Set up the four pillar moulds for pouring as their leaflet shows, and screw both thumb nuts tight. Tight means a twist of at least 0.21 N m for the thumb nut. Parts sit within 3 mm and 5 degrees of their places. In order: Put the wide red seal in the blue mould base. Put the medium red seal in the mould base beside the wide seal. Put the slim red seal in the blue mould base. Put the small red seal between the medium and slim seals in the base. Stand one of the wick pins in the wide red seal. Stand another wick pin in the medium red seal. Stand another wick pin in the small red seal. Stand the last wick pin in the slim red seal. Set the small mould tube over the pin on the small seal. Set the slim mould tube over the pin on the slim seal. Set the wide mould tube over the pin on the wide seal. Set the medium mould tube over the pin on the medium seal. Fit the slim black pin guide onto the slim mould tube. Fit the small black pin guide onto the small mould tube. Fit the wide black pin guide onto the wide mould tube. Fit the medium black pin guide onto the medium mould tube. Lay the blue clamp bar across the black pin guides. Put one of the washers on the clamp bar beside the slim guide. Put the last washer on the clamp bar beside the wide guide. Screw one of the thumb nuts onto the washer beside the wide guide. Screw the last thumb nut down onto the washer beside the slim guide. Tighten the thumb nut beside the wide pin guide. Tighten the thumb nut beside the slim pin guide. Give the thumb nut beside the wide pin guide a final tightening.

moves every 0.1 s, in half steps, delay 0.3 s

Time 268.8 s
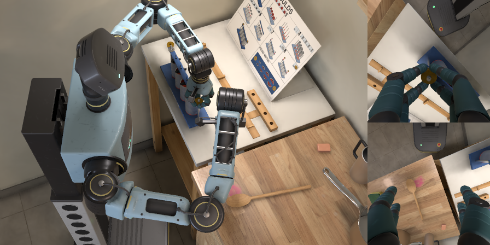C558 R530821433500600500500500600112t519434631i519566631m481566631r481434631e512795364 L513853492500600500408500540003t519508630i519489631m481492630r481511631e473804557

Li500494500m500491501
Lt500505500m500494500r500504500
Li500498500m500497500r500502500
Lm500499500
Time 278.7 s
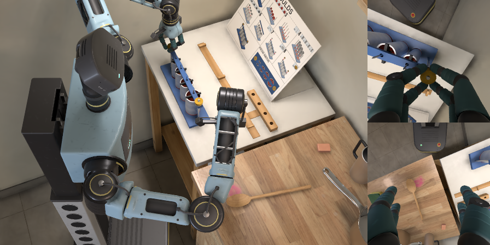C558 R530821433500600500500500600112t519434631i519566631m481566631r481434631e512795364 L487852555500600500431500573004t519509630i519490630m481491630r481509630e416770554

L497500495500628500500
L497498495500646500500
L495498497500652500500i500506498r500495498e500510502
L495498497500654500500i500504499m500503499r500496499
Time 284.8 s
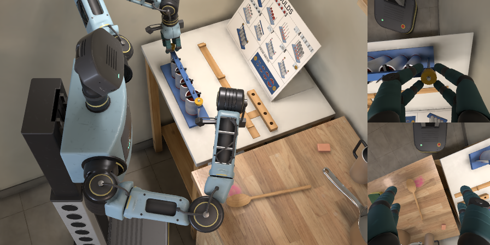C558 R530821433500600500500500600112t519434631i519566631m481566631r481434631e512795364 L487852555500600501463499593018t519517631i519483631m481483631r481517631e415771554

L498500498500436500500
hold
hold
hold
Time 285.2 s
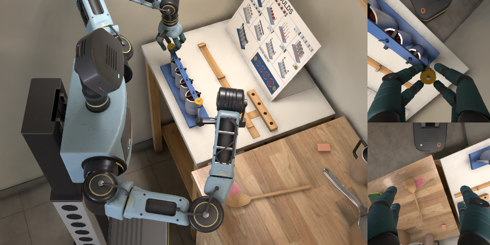C558 R530821433500600500500500600112t519434631i519566631m481566631r481434631e512795364 L487852555500600500408500540018t519517631i519483631m481483631r481517631e416769554

hold
L498498498500502500500t500494500i500505500m500505500r500494500
L498498498500506500500
L498498498500512500500t500494500i500505500m500505500r500494500
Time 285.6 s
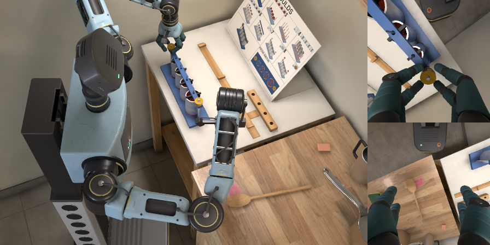C558 R530821433500600500500500600112t519434631i519566631m481566631r481434631e512795364 L487853555500600500404500528018t519517631i519483631m481483631r481517631e416769554

L498498498500524500500t500497499i500503499m500503499r500496499
L498498498500560500500t499494497i500508496m500509496r500491496
L498498498500600500500t499499500i500502500m500503500r500498500
L498498498500630498500m500501500r500498499e498508502
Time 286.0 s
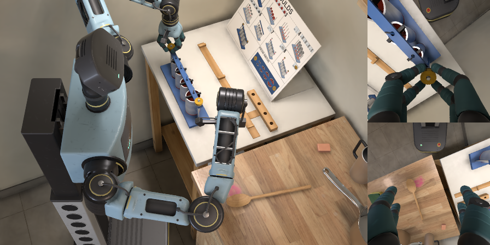C558 R530821433500600500500500600112t519434631i519566631m481566631r481434631e512795364 L487853555500600500405500532008t519511631i519487631m481487631r481512632e416769554

L498496498500644498500t500498500i500504499m500504499r500494498
L498498498502650498500t500494497i500510496m500510496r500488495e495514503
L498498498502652500500t500495498i500507497m500507497r500490496
L498498498502654500500t500498499i500505498m500505498r500493498
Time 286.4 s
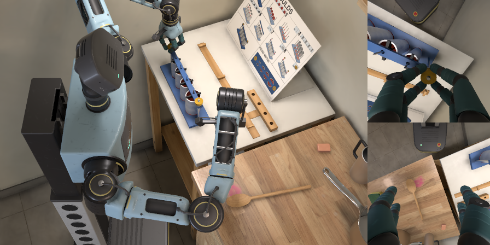C558 R530821433500600500500500600112t519434631i519566631m481566631r481434631e512795364 L488852555500600500433500574005t519510631i519489631m481489631r481511631e416770554

L496496497500654500500i500503499m500503499r500496499e497512504
L496496497500654500500t499500500i500502499m500502499r500497499
L496498497500654500500i500501500m500501500r500497499
L498498498502654500500t499500500r500498499e497512504
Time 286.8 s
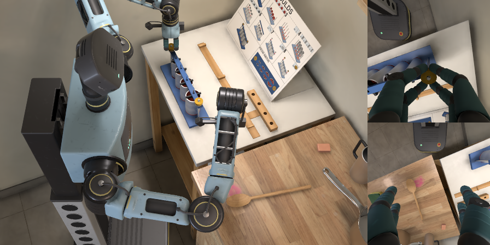C558 R530821433500600500500500600112t519434631i519566631m481566631r481434631e512795364 L488853556500600500507500600001t519508630i519491630m481490630r481509631e415771554

L498498498500654500500i500501500m500501500
L498498498500654500500i500501500m500500499r500499499
L498498498500654500500t500501500i500501500
L498498498500654498500i500500499e496510501
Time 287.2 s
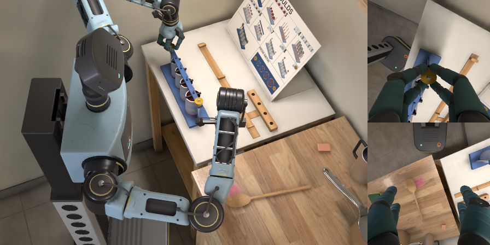C558 R530821433500600500500500600112t519434631i519566631m481566631r481434631e512795364 L488853556500600500578500562003t519509631i519490631m481490631r481510631e415773555

L496498497500654498500i500501500m500501500
L496498497500654498500t500498500i500503499m500503500r500496499
L496498497500652500500t499496499i500506498m500506498r500493497
L498498498500652500500i500507497m500506497r500492497e500508502
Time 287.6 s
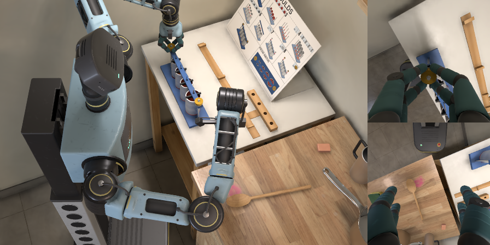C558 R530821433500600500500500600112t519434631i519566631m481566631r481434631e512795364 L488853556500600500599500485004t519509630i519489631m481489630r481510631e415774555

L498498498500654500500t499497499i500505498m500504498r500494498
L496496497500654500500t500499499i500503499m500503499r500496499
L496496497500654500500i500502499m500502499r500497499e498508502
L496496497500654500500t499500500i500501500m500501500r500498500
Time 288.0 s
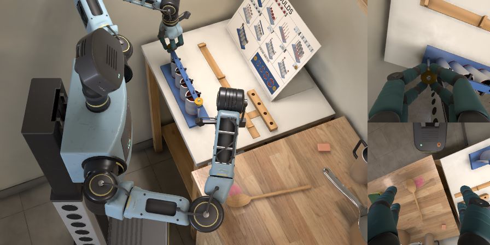C558 R530821433500600500500500600112t519434631i519566631m481566631r481434631e512795364 L488853555500600500557500418002t519508631i519490630m481491630r481509631e414775555

L498498498500654500500t499500500r500498499
L498498498500654500500e499510504
L498498498500654500500
L498498498500654500500i500501499m500501500r500499499
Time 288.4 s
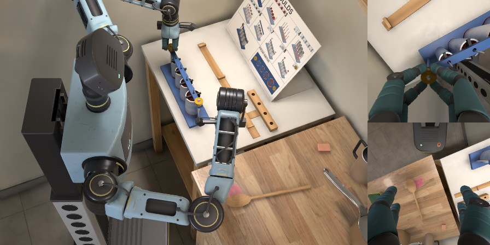C558 R530821433500600500500500600112t519434631i519566631m481566631r481434631e512796364 L488853555500600500478500403003t519509631i519489631m481490631r481510631e414776555

L498498498500646500500
L498498498500608500500
hold
Lt500499499i500502499m500502499r500496499
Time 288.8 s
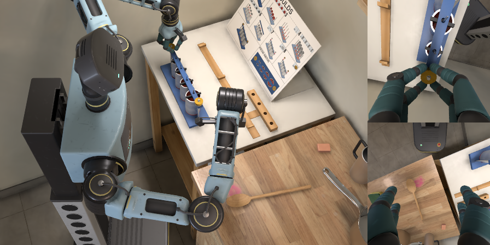C558 R530821433500600500500500600112t519434631i519566631m481566631r481434631e512795364 L488853555500600500413500450004t519509631i519489631m481489631r481510631e414777555

Li500503499
hold
Lt499498500i500504499m500504499r500495499
Lr500495498
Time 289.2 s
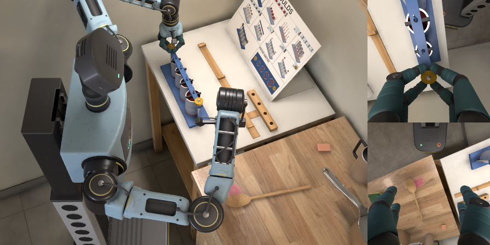C558 R530821433500600500500500600112t519434631i519566631m481566631r481434631e512795364 L488853555500600500401500484003t519509630i519489630m481490631r481510631e414777555

Lt499500500i500501499m500501499r500498499
L496496497500490500500t500505500i500497500m500496500r500504500e500506500
L496496497500450500500t500508500i500494500m500493500r500507500e500504500
L498496498500406498500t500508501i500493501r500507500
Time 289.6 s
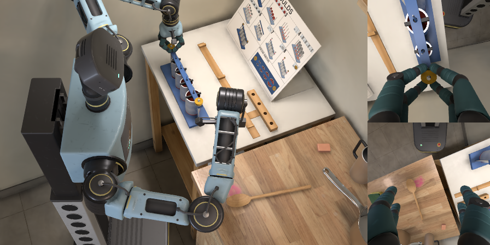C558 R530821433500600500500500600112t519434631i519566631m481566631r481434631e512795364 L488853555500600500401500485003t519509631i519490631m481490631r481510631e414777555

L498498498500372498500i500494501m500494501r500507500e500500500
L498500498500354500500m500497500r500503500
L498500498500348500500i500499500m500499500r500501500
L498498498500346500500e502496500
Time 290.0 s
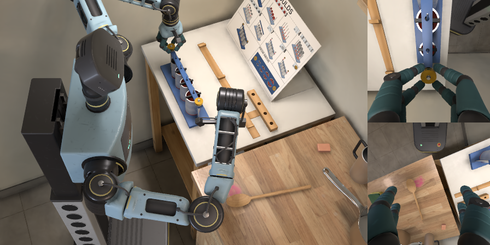C558 R530821433500600500500500600112t519434631i519566631m481566631r481434631e512796364 L488852555500600500409500458016t519516631i519484631m481484631r481516631e414777555

L496498497500346500500
L496498497500346500500
L496498497500344500500e500496500
L496498497500344500500
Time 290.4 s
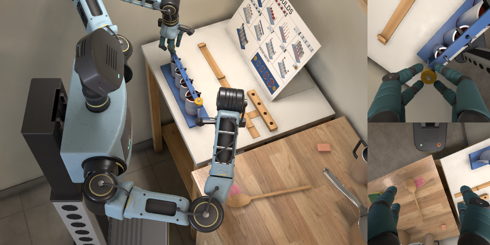C558 R530821433500600500500500600112t519434631i519566631m481566631r481434631e512795364 L488853555500600500468500405019t519518631i519483631m481482631r481518631e414776555

L498498500500344500500
L498498500500344500500e502496500
L498498498502346500500
L498498498502346500500
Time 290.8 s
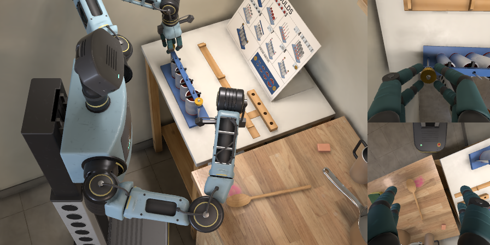C558 R530821433500600500500500600112t519434631i519566631m481566631r481434631e512795364 L488852555500600499549499413019t519518631i519483631m481482631r481517631e414775555

L498498498502346500500e502496500
L498498498500344500500
L498498498500344500500
L496498497500344500500e500496500
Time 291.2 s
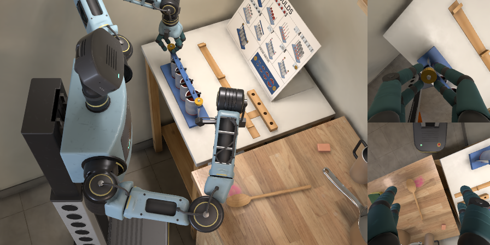C558 R530821433500600500500500600112t519434631i519566631m481566631r481434631e512795364 L488852556500600500597500477019t519518631i519483631m481482631r481517631e414774555

L498498498500344500500
L498498498500344500500
L498500500500346500500
L498498500500346500500e504492499
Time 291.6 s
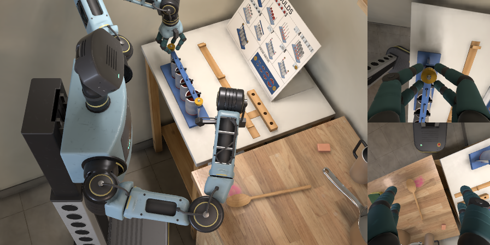C558 R530821433500600500500500600112t519434631i519566631m481566631r481434631e512795364 L488852556500600500582500557019t519518631i519483631m481482631r481517631e415773555

L498498498500346500500
L496498497500344500500
L496498497500344500500e502496500
L498498498500344500500
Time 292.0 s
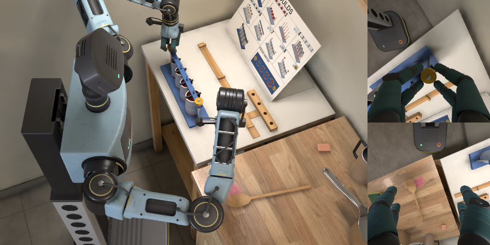C558 R530821433500600500500500600112t519434631i519566631m481566631r481434631e512795364 L488852556500600500514500599019t519518631i519483631m481482631r481517631e415772554

L498500498500344500500
L498500498500352500500
L498500498500392500500
L498498498500436498500
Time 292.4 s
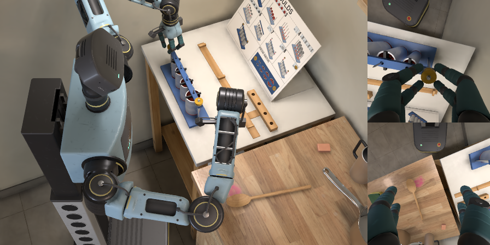C558 R530821433500600500500500600112t519434631i519566631m481566631r481434631e512795364 L487852555500600500436500577019t519518631i519483631m481482631r481517631e416771554

hold
hold
L496498497500498500500
hold
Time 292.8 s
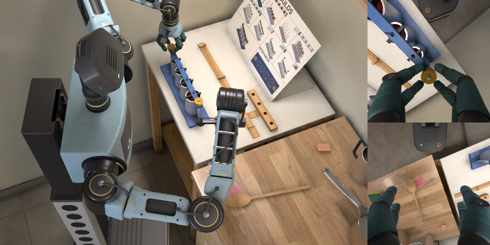C558 R530821433500600500500500600112t519434631i519566631m481566631r481434631e512795364 L488852555500600500405500530019t519518631i519483631m481482631r481517631e416769554

Lt500494500i500505500m500505500r500495500
L498500500500502500500
L498502500500504500500t500494500i500505500m500505500r500495500
L498502500500512500500t500498500i500501500m500501500r500499500
L498502500500524500500t500495498i500507498m500507498r500493498
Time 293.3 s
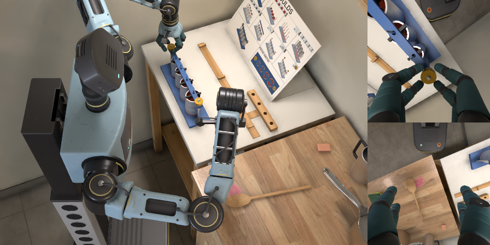C558 R530821433500600500500500600112t519434631i519566631m481566631r481434631e512795364 L488852555500600500404500528017t519517632i519483631m481483631r481517631e416769554

L498500500500560500500t500492496i500512495m500512495r500488495e497510504
L498500500500600500500t500494498i500509497m500509497r500491497
L498498500500630500500
L496498499500644500500t499496499i500508497e495512503
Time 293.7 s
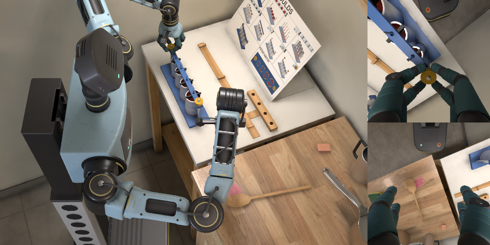C558 R530821433500600500500500600112t519434631i519566631m481566631r481434631e512795364 L488853555500600500406500533007t519511631i519488631m481487631r481512631e417769554

L496498497502650500500
L496498497502652498500t499497499i500508497
L498498498500654500500t499499499i500506498m500504499r500496499e495510503
L498498498500654500500t499500500i500504499m500502499r500497499
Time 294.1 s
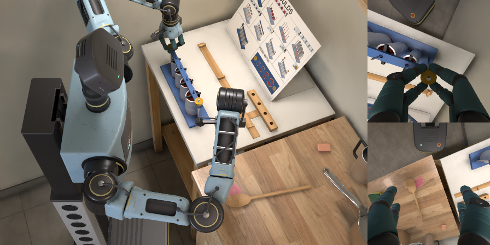C558 R530821433500600500500500600112t519434631i519566631m481566631r481434631e512795364 L488853555500600500440500580002t519508630i519489631m481491630r481509630e416770554

L498498498500654500500i500503499m500501500r500498500
L498498500500654500500t499500500i500502499r500499500e495510503
L498498500500654500500m500501500
L498498500500654500500t500501500i500501500m500501500r500499500
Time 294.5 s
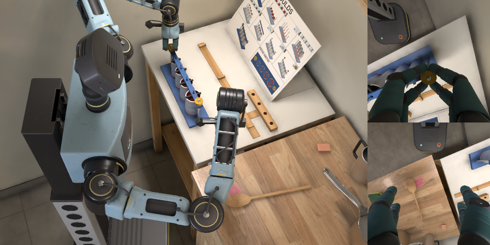C558 R530821433500600500500500600112t519434631i519566631m481566631r481434631e512795364 L488853556500600500517500598002t519508630i519490631m481491630r481509630e415772555

L496498499500654498500m500499500
L496498499500654498500r500500499e496510501
L496498499502654498500
L496498499502654500500
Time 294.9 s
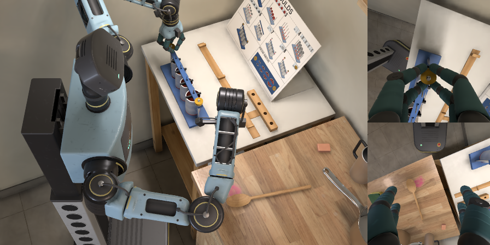C558 R530821432500600500500500600112t519434631i519566631m481566631r481434631e512795364 L488853556500600500584500554003t519508630i519489631m481490631r481510631e415773555

L498498500502654500500t499499500i500503499m500502499r500497499e502508502
L498498498500652500500t499497499i500505498m500504499r500495499
L498498498500652500500i500506498m500505498r500494498
L498498498500652500500i500505498m500504499e500508502
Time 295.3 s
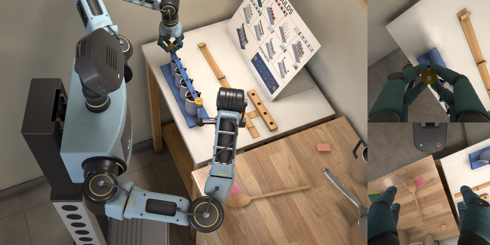C558 R530821433500600500500500600112t519434631i519566631m481566631r481434631e512795364 L488853556500600500597500475004t519509631i519489631m481490630r481511631e415774555

L496498497500654500500t500498499i500504498m500503499r500496498
L496498497500654500500t500499500i500502499m500502500r500497499
L496498497500654500500m500501499e498510502
L496498497500654500500i500502499
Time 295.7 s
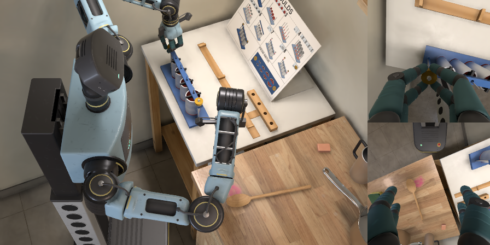C558 R530821433500600500500500600112t519434631i519566631m481566631r481434631e512795364 L488853556500600500548500412002t519509630i519491631m481491630r481511631e414775555

L496498497500654500500t499500500i500501500r500498500
L498498500500654500500m500501500
L498498500500654500500m500500501r500499500e502506502
L498498500500646500500t499501500i500501499
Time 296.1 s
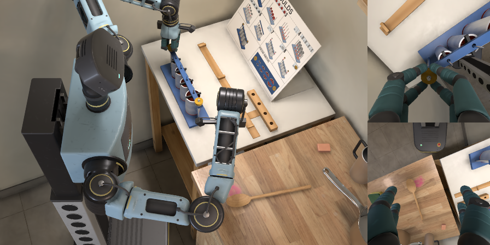C558 R530821433500600500500500600112t519434631i519566631m481566631r481434631e512795364 L488853555500600500468500405002t519509631i519490631m481490630r481511631e414776555

L496498499500608500500
L496498499500564500500
Li500501500
hold
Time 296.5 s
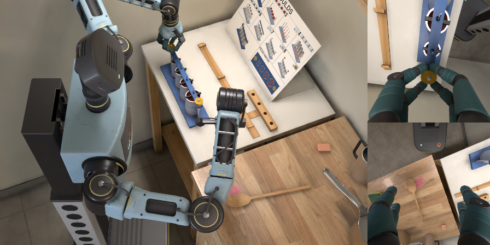C558 R530821432500600500500500600112t519434631i519566631m481566631r481434631e512795364 L488853555500600500409500459003t519509631i519489631m481490631r481511631e414777555

hold
hold
L498498500500498500500
L498498500500488500500t500502501i500500499m500499500r500501500
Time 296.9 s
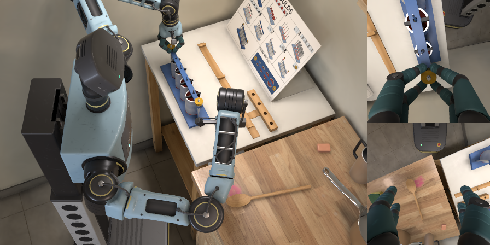C558 R530821433500600500500500600112t519434631i519566631m481566631r481434631e512795364 L488853555500600500401500485004t519509631i519489631m481490631r481511631e414777555

L498498500500450500500t500505501i500497500m500496500r500504500e502504502
L498498500500406500500t500507500i500494500m500494500r500506500
L498498498500372500500t500507500i500494500m500494500r500506500
L498498498500354500500e504496501
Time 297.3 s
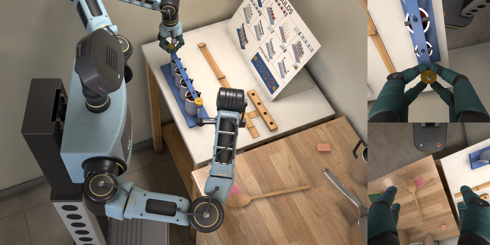C558 R530821432500600500500500600112t519434631i519566631m481566631r481434631e512795364 L488853555500600500402500482005t519510631i519489631m481489631r481511631e414777555

L498498498500348500500t500502500i500498500r500502500
L498498498500346500500e502500500
L498498498500344500500t500499500
L496498497500344500500
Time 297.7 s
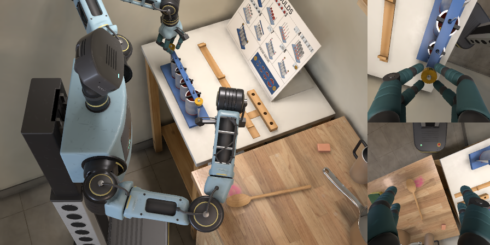C558 R530821433500600500500500600112t519434631i519566631m481566631r481434631e512795364 L488853555500600500433500426018t519517631i519483631m481483631r481517631e414776555

L496498497500344500500e500496500
L496498497500346500500
L498498498502346498500
L498500498502346500500e504494501
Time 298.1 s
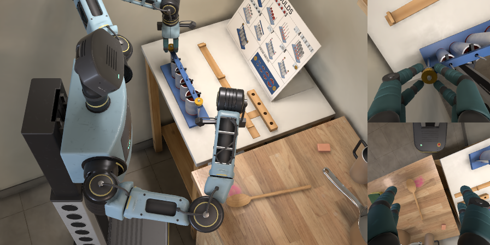C558 R530821433500600500500500600112t519434631i519566631m481566631r481434631e512796364 L488853556500600499509499400018t519517631i519483631m481483631r481517631e414776555

L498498498500344500500
L498498498500344500500e502498500
L498498498500344500500
L498498498500344500500
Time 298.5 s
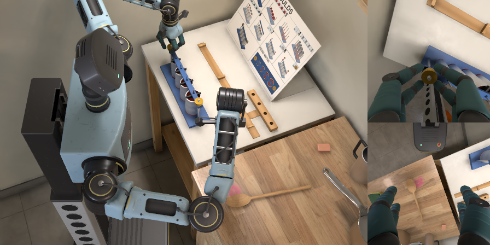C558 R530821433500600500500500600112t519434631i519566631m481566631r481434631e512795364 L488853556500600500580500440018t519517631i519483631m481483631r481517631e414775555

L498498498500344500500e504496501
L498498498500346500500
L498500498500346500500
L498500498500346500500e504494501
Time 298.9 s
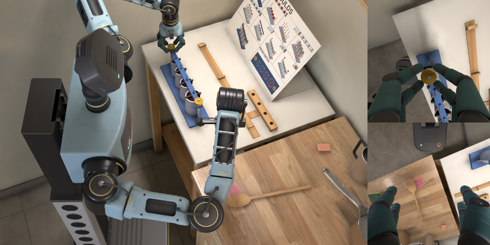C558 R530821433500600500500500600112t519434631i519566631m481566631r481434631e512796364 L488853556500600500598500519018t519517631i519483631m481483631r481517631e415774555

L498498498500344500500
L496498497500344500500
L496498497500344500500e502496500
L496498497500344500500
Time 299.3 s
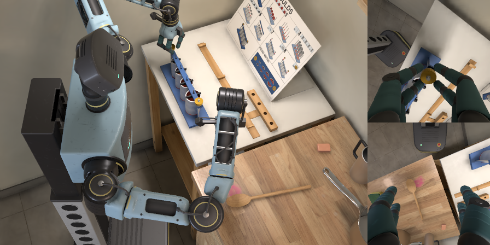C558 R530821433500600500500500600112t519434631i519566631m481566631r481434631e512795364 L488853556501600500553500585018t519517631i519483631m481483631r481517631e415773555

L498498500500344500500
L498498500500346500500
L498498498500346500500e504492499
L498498498500352500500
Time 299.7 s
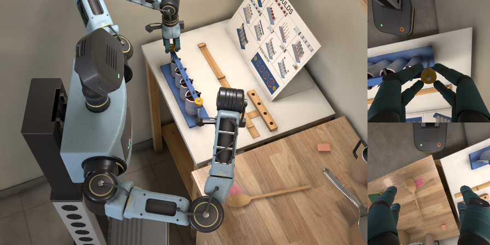C558 R530821433500600500500500600112t519434631i519566631m481566631r481434631e512795364 L488853555500600501472500596018t519517631i519483631m481483631r481517631e415771554

L498498498500390500500
hold
hold
hold
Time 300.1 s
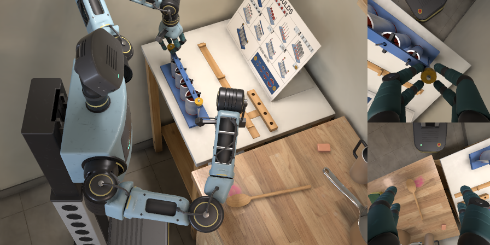C558 R530821433500600500500500600112t519434631i519566631m481566631r481434631e512796364 L488853555500600500411499546018t519517631i519483631m481483631r481517631e416770554

hold
hold
L496500497t500495500i500505500m500506500r500495500
L498502498500504498500
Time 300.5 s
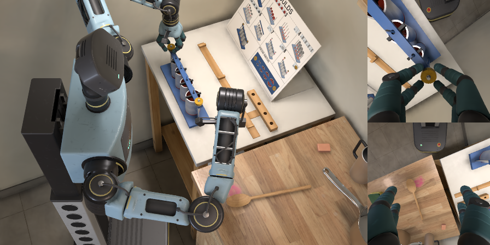C558 R530821433500600500500500600112t519434631i519566631m481566631r481434631e512796364 L488853555499600500404499529018t519517631i519483631m481483631r481517631e417769554

L498502498500510498500t500495500i500505500m500506500r500495500
L498500498500524500500t500498499i500503499m500504499r500497499
L498498498500560500500t500493497i500510496m500510496r500490496
L498498498500600500500i500510496e499510504
L496498499500630500500i500510496m500509496r500491496
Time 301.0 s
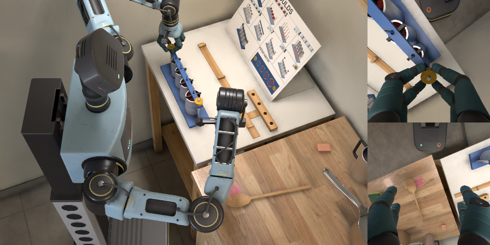C558 R530821433500600500500500600112t519434631i519566631m481566631r481434631e512796364 L488853555500600500405500530010t519512631i519487631m481488631r481513631e417769554

L496498499500646500500t499495498i500509496m500509496r500491496
L496498499502650500500t499494498i500510496m500509496e495512503
L496498499502652500500i500512495m500510495r500490496
L496498499500654500500t499494497
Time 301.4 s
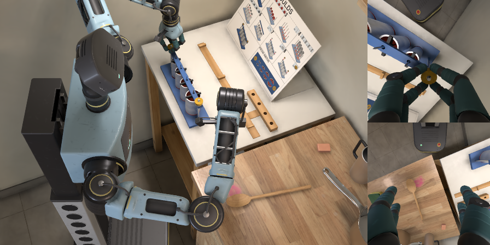C558 R530821433500600500500500600112t519434631i519566631m481566631r481434631e512795364 L488853555500600500425500567003t519509630i519490630m481492630r481509630e416770554

L496498499500654500500t499495498i500511496m500509496r500492497
L496498497500654500500t499496499i500509497m500508497e497512504
L496496497500654498500t499497499i500508497m500507497r500494498
L496498499500654498500i500507497m500506497
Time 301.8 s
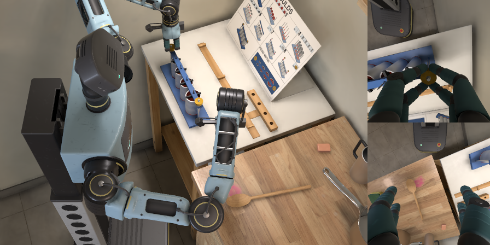C558 R530821432500600500500500600112t519434631i519566631m481566631r481434631e512795364 L488853556500600500497500600001t519507629i519491630m481492630r481508629e416772555

L498498500500654500500t499498499i500506498m500505498r500495498
L498498500502654500500t499499500i500504499m500503499r500497499e499512504
L498498500502654500500i500503499r500498499
L496498499500654500500t500499500i500503499m500502499
